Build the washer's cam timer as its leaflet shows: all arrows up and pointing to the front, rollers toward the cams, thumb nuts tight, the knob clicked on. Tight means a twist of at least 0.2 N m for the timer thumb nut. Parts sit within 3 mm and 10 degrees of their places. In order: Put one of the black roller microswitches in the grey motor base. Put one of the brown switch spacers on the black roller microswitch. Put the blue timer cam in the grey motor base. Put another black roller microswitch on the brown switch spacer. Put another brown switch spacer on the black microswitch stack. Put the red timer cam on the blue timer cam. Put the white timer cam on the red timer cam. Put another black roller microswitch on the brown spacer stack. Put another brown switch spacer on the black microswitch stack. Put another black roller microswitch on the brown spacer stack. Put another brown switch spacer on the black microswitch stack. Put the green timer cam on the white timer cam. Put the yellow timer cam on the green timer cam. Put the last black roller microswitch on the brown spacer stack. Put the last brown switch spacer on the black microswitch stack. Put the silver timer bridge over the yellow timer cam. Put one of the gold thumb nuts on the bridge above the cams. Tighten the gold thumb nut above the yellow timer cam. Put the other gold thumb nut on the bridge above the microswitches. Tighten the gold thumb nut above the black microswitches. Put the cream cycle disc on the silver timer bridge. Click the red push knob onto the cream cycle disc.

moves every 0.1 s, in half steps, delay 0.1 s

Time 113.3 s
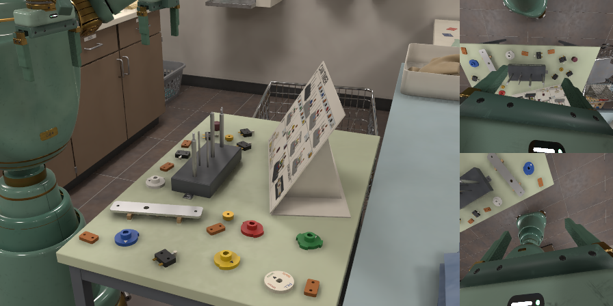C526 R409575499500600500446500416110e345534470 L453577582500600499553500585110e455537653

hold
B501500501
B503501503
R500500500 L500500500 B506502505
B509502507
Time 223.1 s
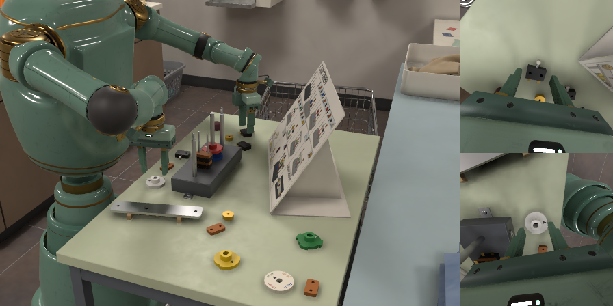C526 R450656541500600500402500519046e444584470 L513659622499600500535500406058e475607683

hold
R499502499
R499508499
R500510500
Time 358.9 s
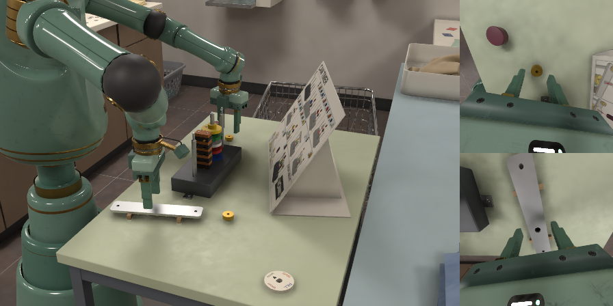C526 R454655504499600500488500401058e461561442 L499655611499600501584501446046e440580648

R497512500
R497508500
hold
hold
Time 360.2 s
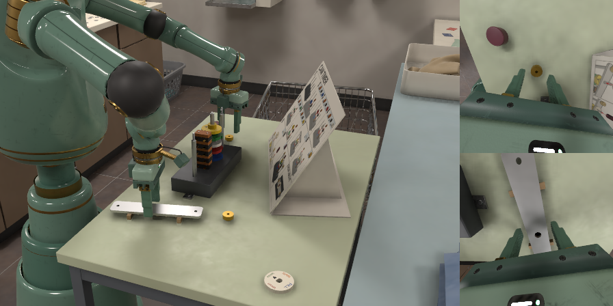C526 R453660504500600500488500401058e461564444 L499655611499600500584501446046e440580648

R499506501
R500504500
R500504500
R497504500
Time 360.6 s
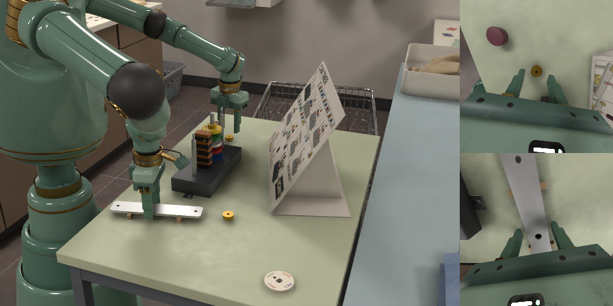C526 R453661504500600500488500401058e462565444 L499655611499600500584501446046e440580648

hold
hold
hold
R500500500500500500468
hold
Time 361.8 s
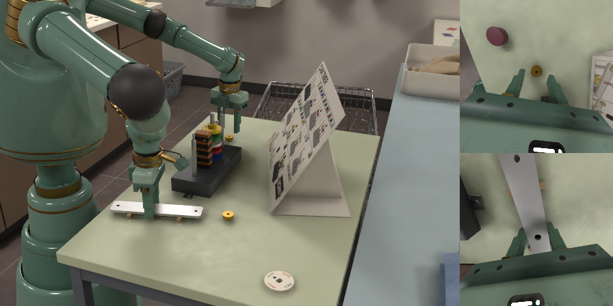C526 R453662504499600500488500401042e462566445 L499655611499600500584501446046e440580648

R500484500
R500478500
R500470500
R503466500500502500500
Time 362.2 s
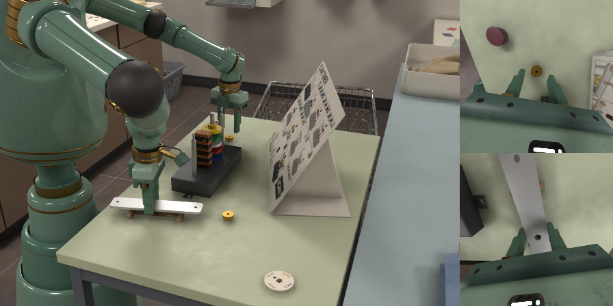C526 R453658504499600500488500401042e461564444 L499655611499600500584501446046e440580648

R507462499500504500500
R513458496500510500500
R520456495500518500500
R529456493499526499500
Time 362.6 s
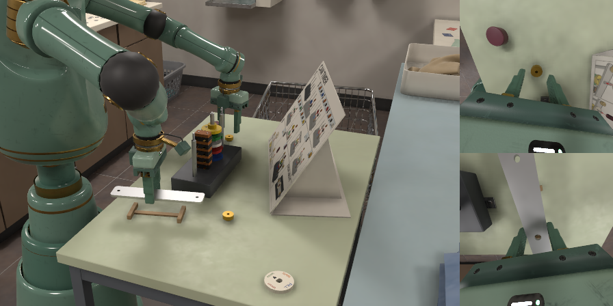C526 R455650503499600501484500401042e459559440 L499655611499600500584501446046e440580648

R533454491499530499500
R540452490500534500500
R543452490500536500500
R544452495500536500500
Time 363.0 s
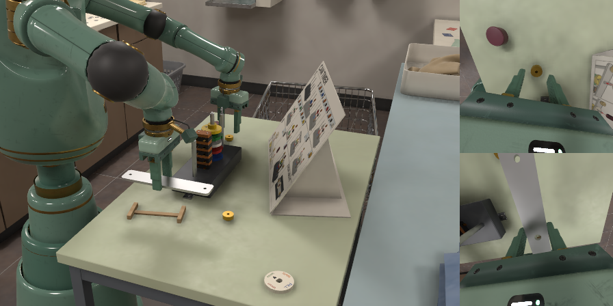C526 R462641502500600500463500407042e456554436 L499655611499600500584501446046e440580648

R542454502500536500500
R539456507499536499500
R539456513499536499500
R539456521500536500500
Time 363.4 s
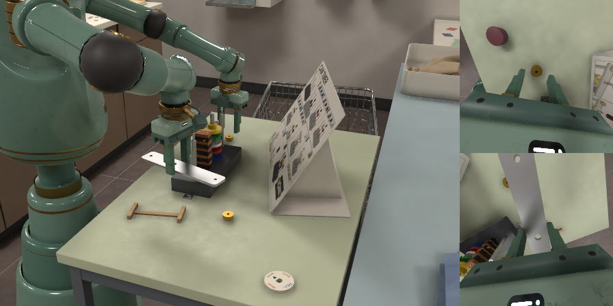C526 R471631502500600500439500421042e455550435 L499655611499600500584501446046e440580648

R537456528500536500500
R534458534500534497500
R530460538501534499500e530482532
R525464542500536500500
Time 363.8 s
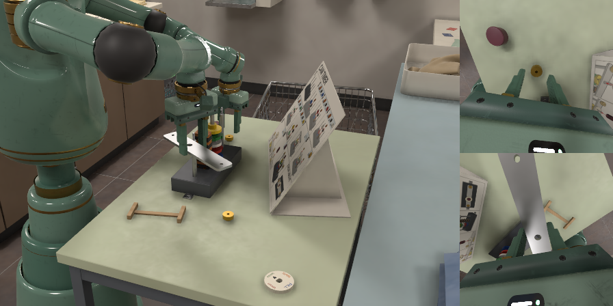C526 R480621507500600500420500440042e460548440 L499655611499600501584501446046e440580648

R524470546500536500500
R520476552500536500500
R516482556500536500500
R512488560501536499500
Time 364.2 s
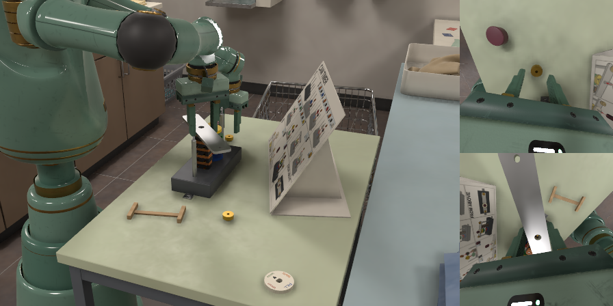C526 R485615517500600500407500464042e468545448 L499655611499600500584501446046e440580647

R509494560500534497500
R507496561499536499500
R506498563500536500500
R506498563501536499500
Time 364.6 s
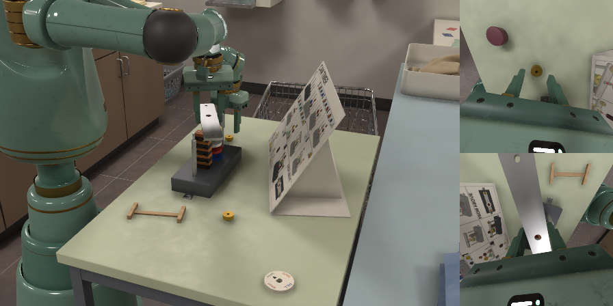C526 R487614530500600499400500491042e475546460 L499655611499600501584501446046e440580647

R505498561501536499500
R500498559501534499500
R499498558501532499500
R496500555500526500500
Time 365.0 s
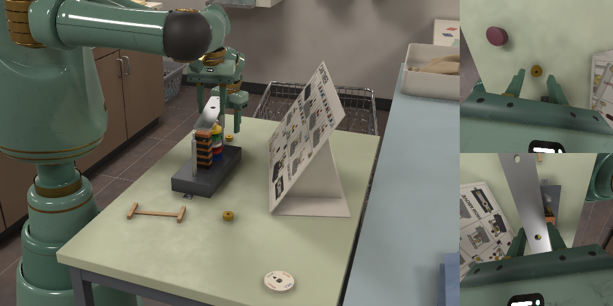C526 R488614544500600500402500518042e480549472 L499655611499600501584501446046e440580647

R494502552500520500500
R492504545501512499500
R493508536501506499500
R493516525
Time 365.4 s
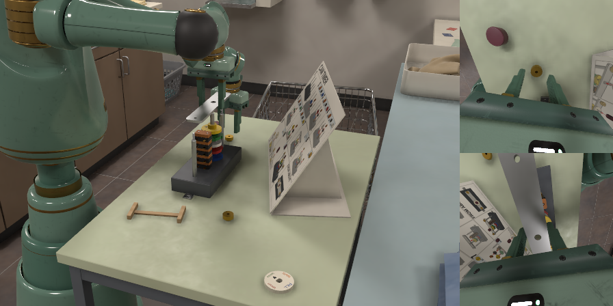C526 R488614555500600500406500534042e482551483 L499655611499600500584501446046e440580647

R495522515
R497520506
R497516500
R499510499
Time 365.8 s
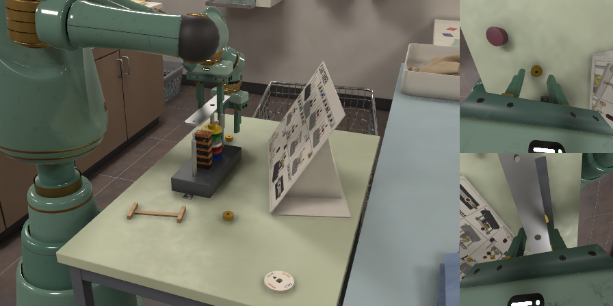C526 R487619559501600500406501534042e483554487 L499655611499600500584501446046e440580647

R500504500
R500500500
hold
hold
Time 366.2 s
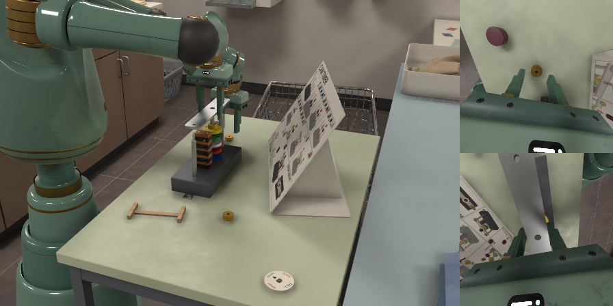C526 R487620559501600500406501534042e483555487 L499655611499600500584501446046e440580647

hold
R499502499
R499504499
R499506499
R500506500
R499504501
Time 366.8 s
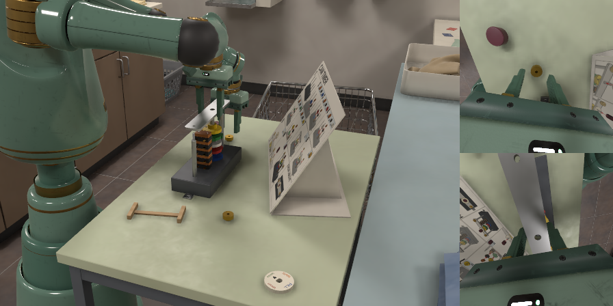C526 R487621558501600500406501534042e483555487 L499655611499600500584501446046e440580647

R499502501
R497502500
R499504499
R500504500
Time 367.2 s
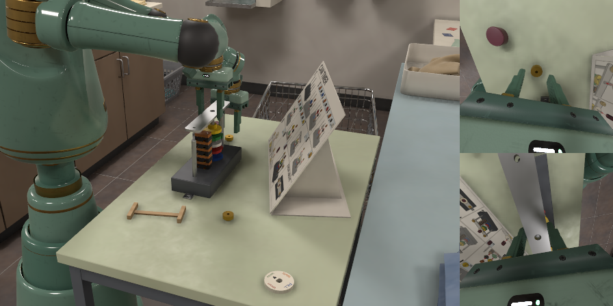C526 R487622559501600500406501534042e483556487 L499655611499600500584501446046e440580647

R500502500
R500502500
R500504500
hold
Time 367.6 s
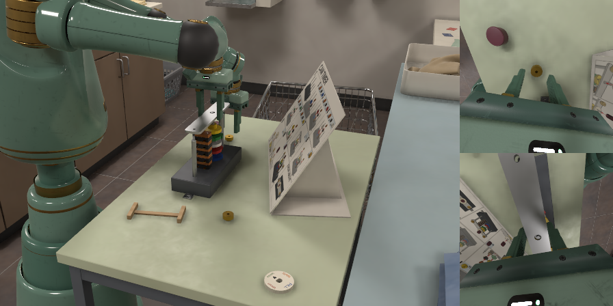C526 R487624559501600500406501534042e482557487 L499655611499600500584501446046e440580647

R499502501
R499504501
R500504500
R500504500
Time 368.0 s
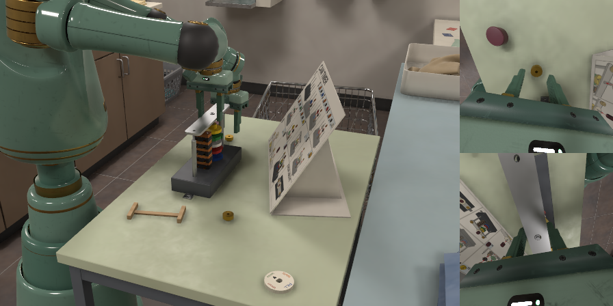C526 R487625559501600500406501534042e482557487 L499655611499600500584501446046e440580647

R500506500500500500500
R500508500
R500508500
R500508500
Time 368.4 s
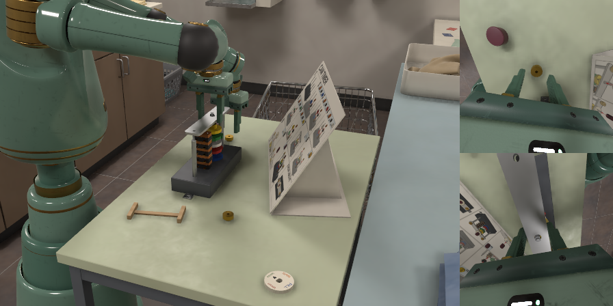C526 R487626559500600499406500535042e482558488 L499655611499600500584501446046e440580647

R500510500
R499510501
R500498500500500500500
hold
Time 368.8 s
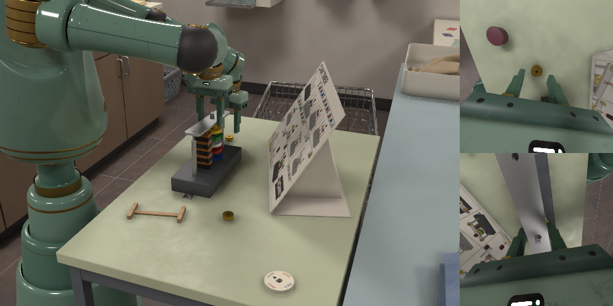C526 R487628559500600500406501535042e482559488 L499655611499600500584501446046e440580647

R499496501500500500500
R499498501
hold
R500498500
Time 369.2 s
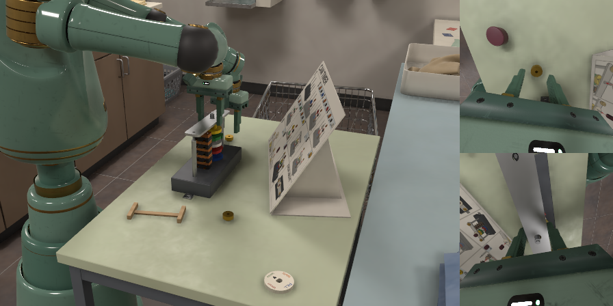C526 R487627559500600500406500535042e482559488 L499655611499600500584501446046e440580647

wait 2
R500500500
R500502500
R499502499
R500502500
R500502500
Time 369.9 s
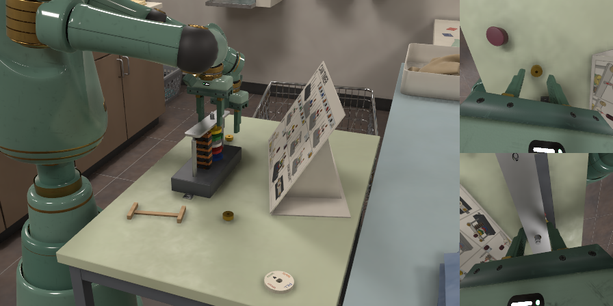C526 R487628558500600500406500535042e482559488 L499655611499600500584501446046e440580647

R500502500
R500504500
hold
R499504499
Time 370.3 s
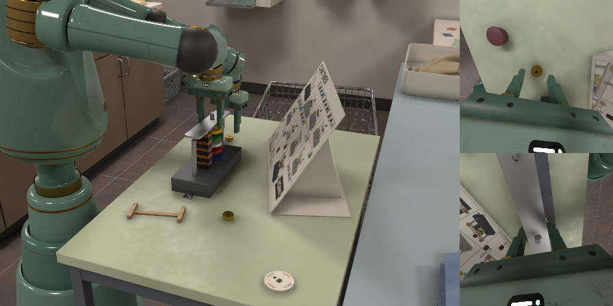C526 R487628559500600500406500535042e482560488 L499655611499600500584501446046e440580647

hold
R499502499
R500502500
hold
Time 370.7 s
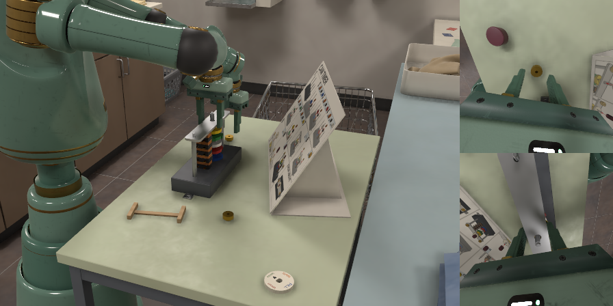C526 R487629558500600500406500535042e482560488 L499655611499600500584501446046e440580647

hold
R500502500500500500516
hold
hold
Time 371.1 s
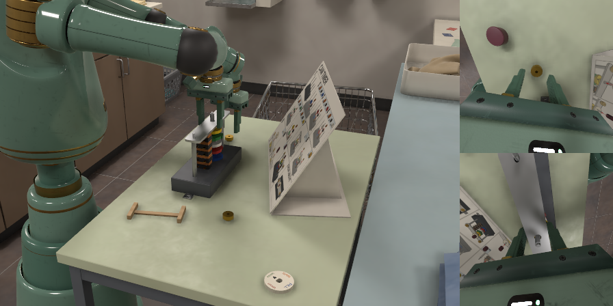C526 R487629559500600500406500535049e482560488 L499655611499600500584501446046e440580647

R497498500
hold
R499482499
R500458500
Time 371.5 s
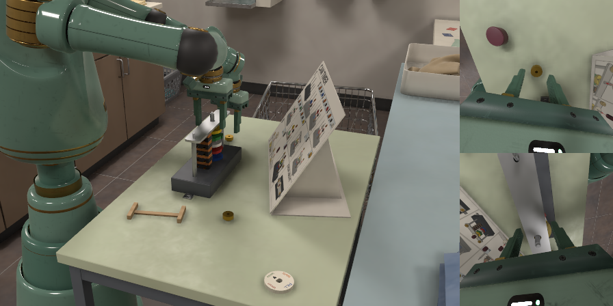C526 R487630559500600500406500535058e482560488 L499655611499600500584501446046e440580647

R500442500
R499440501
R500456500
R500480500
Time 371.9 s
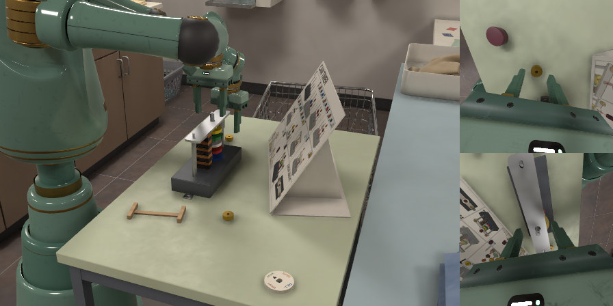C526 R487619559500600500406500535058e483554487 L499655611499600500584501446046e440580647

hold
hold
R502498493500494500488
R506498486500488500500
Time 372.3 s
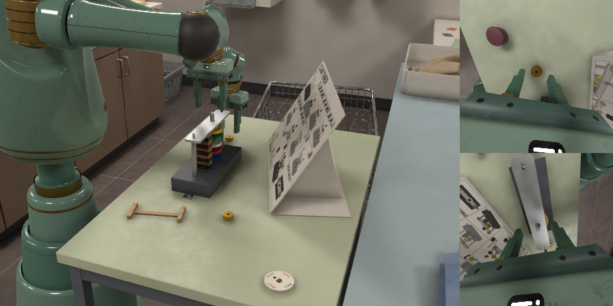C526 R487617559500600500406500535058e483552487 L499655611499600500584501446046e440580647

R514496474500478500500
R520496460500470500500
R525502444500466500500
R526508430500464500500
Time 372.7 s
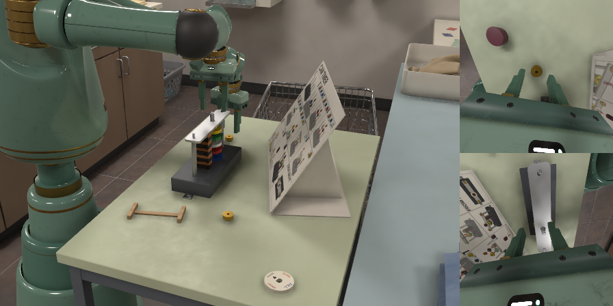C526 R490616553500600500402500520046e482550482 L499655611499600500584501446046e440580647

R525514420500462500500
R518520416500464500500
R512528413500464500500
R505532414500464500500
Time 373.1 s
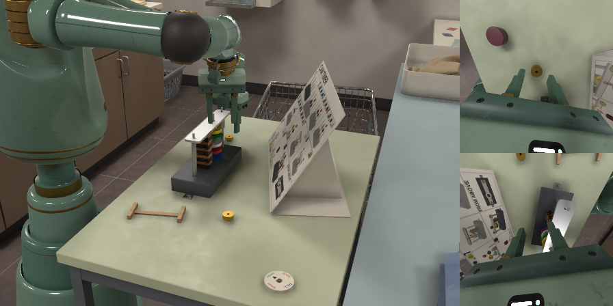C526 R495619537500600501400500493046e478549467 L499655611499600500584501446046e440580647

R504536415499464499500
R503542418497464500500
R506548421499464501500
R509552427500464500500
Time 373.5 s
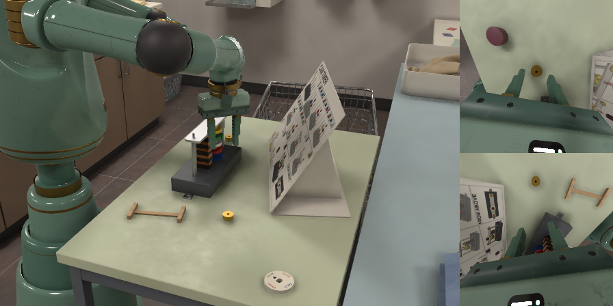C526 R496627518500600500406500466046e471550454 L499655611499600500584501446046e440580647

R510560434500464500500
R508570441500464500500
R508572455500466500500
R506572468499468499500
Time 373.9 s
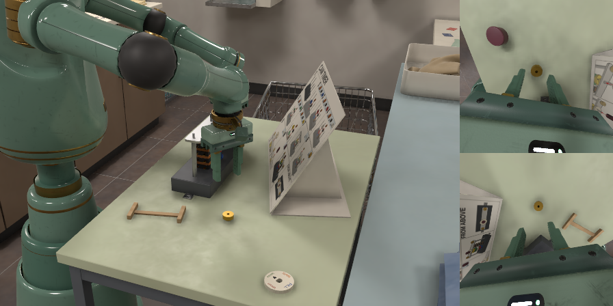C526 R498641504500600500419500441046e466554447 L499655611499600500584501446046e440580647

R502562482499478499500
R502552490500486500500
R500536497
R500520500
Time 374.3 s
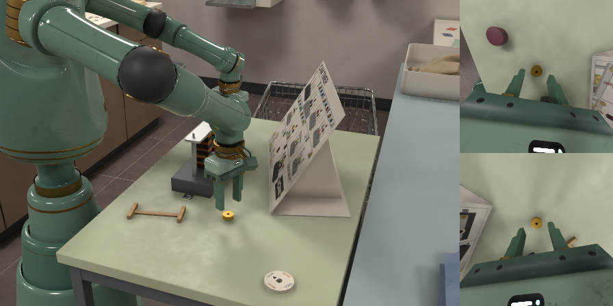C526 R499655499499600500431500428046e466560448 L499655611499600500584501446046e440580647

R500508500
hold
hold
hold
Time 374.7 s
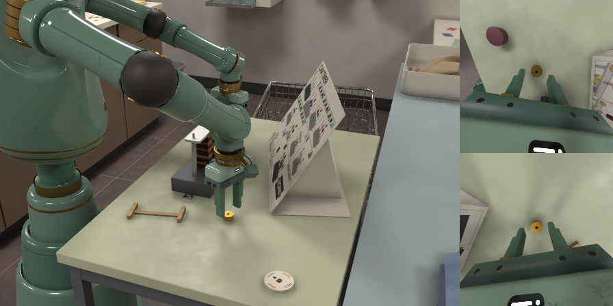C526 R499658499499600500431500427046e466562449 L499655611499600500584501446046e440580647

L499502499
L499506499
L499510499
L499510499
L499510499
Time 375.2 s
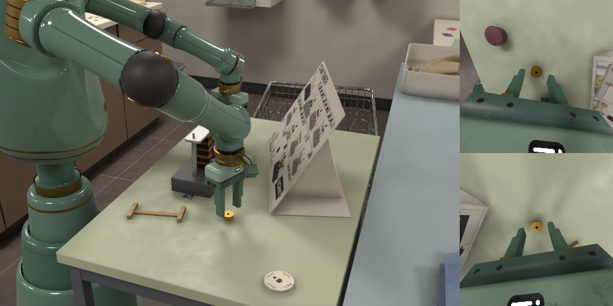C526 R499658499500600500431500427046e466562449 L499657610499600501584501446046e440581646

L499510499
L499510499
L500510500
L500510500
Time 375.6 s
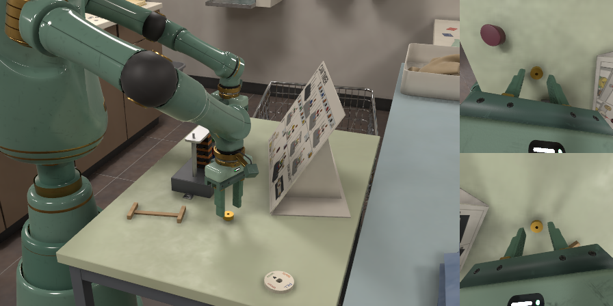C526 R499658499500600500431500427046e466562449 L499659610499600500584501446046e440582646

L499510501
L499510501
L499510501
L499508499
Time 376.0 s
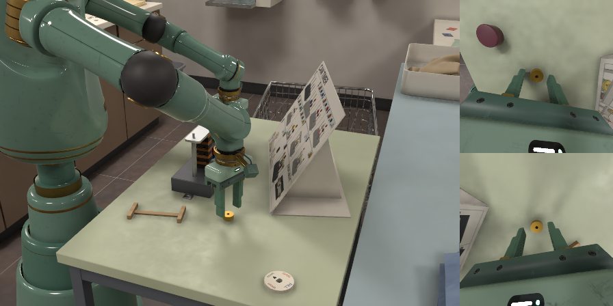C526 R499658499500600500431500427046e466562449 L499661610499600500584501446046e440583645

L500506500
L500504500
L500502500
hold
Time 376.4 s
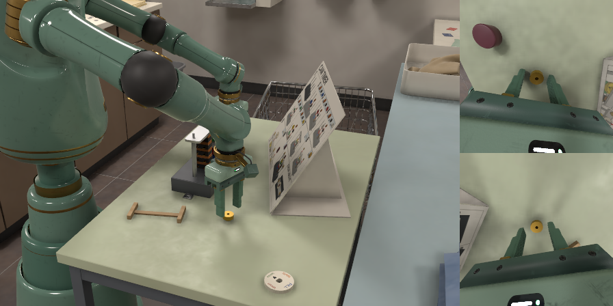C526 R499658499500600500431500427046e466562449 L499663610499600500584501446046e440584644

L499500501
hold
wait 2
L500498500500500500468
hold
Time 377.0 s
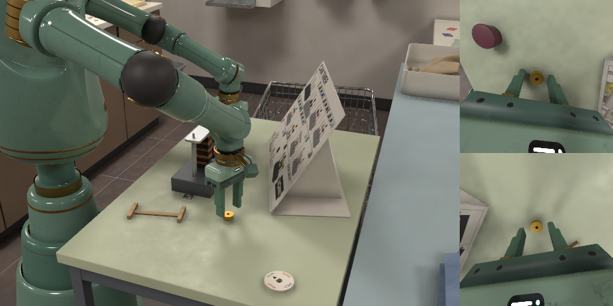C526 R499658499500600500431500427046e466562449 L499663610499600500584501446046e440584644

hold
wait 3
L499498499
L499494499
L499488499
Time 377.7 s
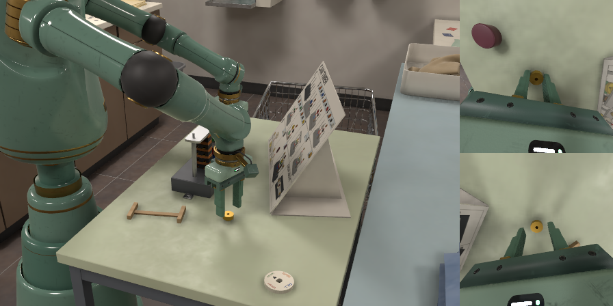C526 R499658499500600500431500427046e466562449 L499663610499600500584501446026e440584644

L499482501
L499478501500494500500
L500474500500490500500
L500468500500482500500
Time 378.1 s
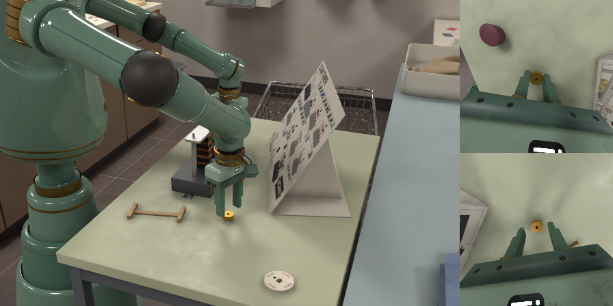C526 R499658499500600500431500427046e466562449 L499659610499600500585501448026e440582645

L500462500500476500500
L500458497500470500500
L499456496500466500500
L497454494499464501500
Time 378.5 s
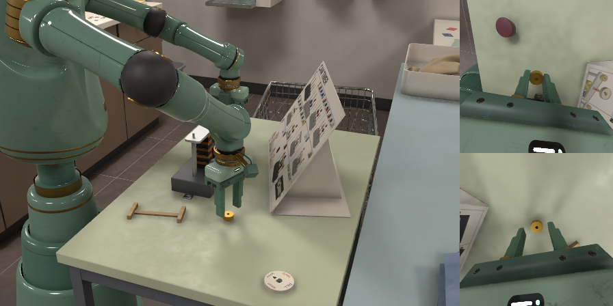C526 R499658499500600500431500427046e466562449 L499651610500600501594500466026e440579648

L496452493499464501500
L498454491500464500500
L496456490501464501500
L496454487501464501500
